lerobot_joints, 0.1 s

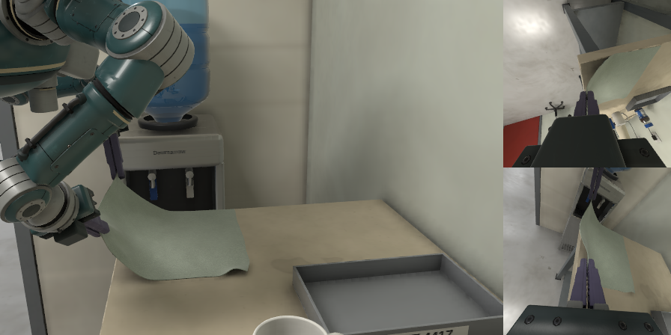R joints -34 82 -98 110 -111 -82 -72, 8 -262 96, 72 39 -58, 66 -65 38, 2. L joints 43 20 -71 104 74 -73 112, 206 -67 98, -28 -53 -80, 69 -69 21, 2. Torso joints 688. Camera -412 -857 409, 78 55 -30, 58 -81 0
{"right_j1.pos": -33.7, "right_j2.pos": 81.7, "right_j3.pos": -98.3, "right_j4.pos": 110.1, "right_j5.pos": -110.7, "right_j6.pos": -82.5, "right_j7.pos": -72.5, "right_grip.pos": 2, "left_j1.pos": 43.3, "left_j2.pos": 20.3, "left_j3.pos": -70.9, "left_j4.pos": 104.3, "left_j5.pos": 73.8, "left_j6.pos": -73.0, "left_j7.pos": 112.1, "left_grip.pos": 2, "t1.pos": 688.1}

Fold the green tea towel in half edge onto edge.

{"right_j1.pos": -34.1, "right_j2.pos": 87.7, "right_j3.pos": -99.1, "right_j4.pos": 115.6, "right_j5.pos": -113.3, "right_j6.pos": -80.7, "right_j7.pos": -68.1, "right_grip.pos": 0, "left_j1.pos": 48.4, "left_j2.pos": 17.8, "left_j3.pos": -70.6, "left_j4.pos": 102.0, "left_j5.pos": 79.5, "left_j6.pos": -78.0, "left_j7.pos": 115.7, "left_grip.pos": 0, "t1.pos": 687.6}
